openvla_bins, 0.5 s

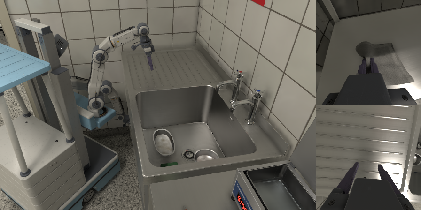R -45 -250 1574, 17 78 61, 19 58 -79, 60. L -121 207 2154, 77 50 39, 3 59 -81, 11. Camera 1690, 1 -81 -59

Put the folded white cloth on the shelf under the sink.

128 128 128 128 128 128 191 126 127 145 128 122 124 20
